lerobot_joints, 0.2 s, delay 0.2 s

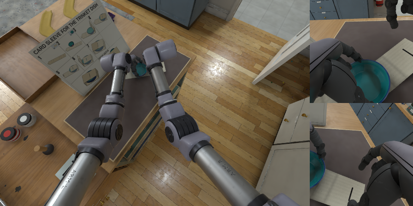R joints 45 -21 53 -22 -64 16, 707 -68 93, -1 4 -100, 100 -2 -1, 38, tips 15 10 120, 24 83 121, 5 43 73, -11 40 65, -27 37 58. L joints 48 -12 43 16 -58 1, 702 42 37, -12 -41 -91, -98 18 5, 60, tips 15 5 125, 25 -94 126, 5 -45 63, -12 -43 55, -28 -40 51. Torso joints 479. Base. Camera 216 -5 727, 36 -3 -93, -9 -100 0
{"right_j1.pos": 45.4, "right_j2.pos": -20.7, "right_j3.pos": 52.6, "right_j4.pos": -21.9, "right_j5.pos": -63.6, "right_j6.pos": 15.7, "right_grip.pos": 40, "right_thumb_x.pos": 15.1, "right_thumb_y.pos": 10.0, "right_thumb_z.pos": 120.4, "right_index_x.pos": 23.9, "right_index_y.pos": 83.1, "right_index_z.pos": 120.5, "right_middle_x.pos": 5.0, "right_middle_y.pos": 43.4, "right_middle_z.pos": 72.6, "right_ring_x.pos": -11.3, "right_ring_y.pos": 39.9, "right_ring_z.pos": 64.8, "right_little_x.pos": -27.0, "right_little_y.pos": 37.2, "right_little_z.pos": 58.3, "left_j1.pos": 47.8, "left_j2.pos": -12.3, "left_j3.pos": 43.3, "left_j4.pos": 16.4, "left_j5.pos": -57.6, "left_j6.pos": 0.7, "left_grip.pos": 62, "left_thumb_x.pos": 15.3, "left_thumb_y.pos": 5.1, "left_thumb_z.pos": 124.7, "left_index_x.pos": 24.8, "left_index_y.pos": -94.5, "left_index_z.pos": 125.9, "left_middle_x.pos": 5.0, "left_middle_y.pos": -44.7, "left_middle_z.pos": 62.8, "left_ring_x.pos": -11.8, "left_ring_y.pos": -42.8, "left_ring_z.pos": 55.3, "left_little_x.pos": -27.7, "left_little_y.pos": -39.9, "left_little_z.pos": 50.8, "t1.pos": 479.5, "forward.pos": 0.0, "left.pos": 0.0, "turn_left.pos": 0.0}

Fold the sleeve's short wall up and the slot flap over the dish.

{"right_j1.pos": 44.0, "right_j2.pos": -14.5, "right_j3.pos": 51.2, "right_j4.pos": -9.0, "right_j5.pos": -59.0, "right_j6.pos": 13.2, "right_grip.pos": 48, "right_thumb_x.pos": 14.9, "right_thumb_y.pos": 4.4, "right_thumb_z.pos": 123.7, "right_index_x.pos": 24.0, "right_index_y.pos": 88.5, "right_index_z.pos": 125.2, "right_middle_x.pos": 5.0, "right_middle_y.pos": 43.7, "right_middle_z.pos": 73.9, "right_ring_x.pos": -11.8, "right_ring_y.pos": 39.9, "right_ring_z.pos": 66.0, "right_little_x.pos": -26.8, "right_little_y.pos": 37.3, "right_little_z.pos": 59.4, "left_j1.pos": 47.6, "left_j2.pos": -12.3, "left_j3.pos": 43.3, "left_j4.pos": 16.4, "left_j5.pos": -57.5, "left_j6.pos": 0.6, "left_grip.pos": 46, "left_thumb_x.pos": 15.5, "left_thumb_y.pos": -8.3, "left_thumb_z.pos": 126.7, "left_index_x.pos": 23.9, "left_index_y.pos": -83.4, "left_index_z.pos": 127.0, "left_middle_x.pos": 5.0, "left_middle_y.pos": -44.8, "left_middle_z.pos": 62.8, "left_ring_x.pos": -11.7, "left_ring_y.pos": -42.9, "left_ring_z.pos": 55.2, "left_little_x.pos": -27.5, "left_little_y.pos": -40.0, "left_little_z.pos": 50.7, "t1.pos": 479.4, "forward.pos": 0.0, "left.pos": 0.0, "turn_left.pos": 0.0}
